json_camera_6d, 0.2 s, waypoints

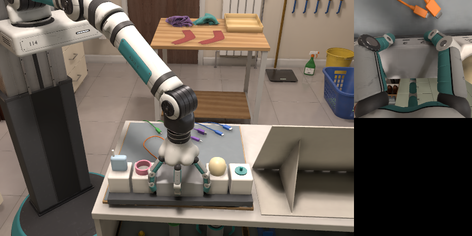R 5 175 935, 0 84 54, 53 46 -71, 105, tips 0 -70 146, 58 -32 149, 49 61 147, -20 27 148, -70 -17 147. Base. Camera 1560, 0 -85 -53
{"arm": {"position": [0.005, 0.175, 0.935], "rotation": [0.848, -0.287, 0.445, 0.530, 0.456, -0.715], "gripper": 0.105, "thumb": [0.000, -0.070, 0.146], "index": [0.058, -0.032, 0.149], "middle": [0.049, 0.061, 0.147], "ring": [-0.020, 0.027, 0.148], "little": [-0.070, -0.017, 0.147]}, "base": [0.000, 0.000, 0.000]}

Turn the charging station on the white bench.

{"arm": {"position": [0.004, 0.174, 0.936], "rotation": [0.850, -0.285, 0.443, 0.527, 0.462, -0.713], "gripper": 0.105, "thumb": [0.000, -0.070, 0.146], "index": [0.057, -0.030, 0.149], "middle": [0.048, 0.061, 0.147], "ring": [-0.019, 0.027, 0.147], "little": [-0.069, -0.017, 0.147]}, "base": [0.000, 0.000, -0.001]}
